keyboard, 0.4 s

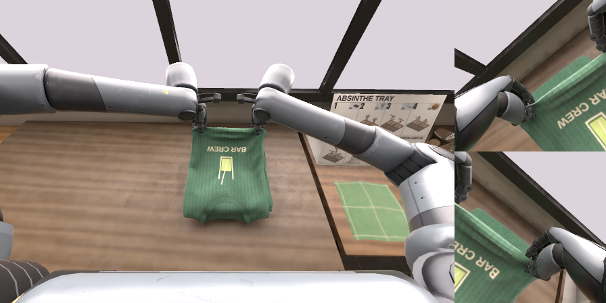R 108 437 444, -1 97 -25, 2 25 97, 3, tips 13 37 123, 24 56 125, 6 57 124, -13 54 122. L -98 436 447, -1 97 -25, -2 -25 -97, 1, tips 17 -45 122, 25 -63 124, 6 -63 125, -14 -59 121. Base. Head 0 52. Camera 623, 0 79 62, 100 0 0

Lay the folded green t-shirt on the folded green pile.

R> f26 w25 k3 x3 L> d2 f27 w26 k3 x1
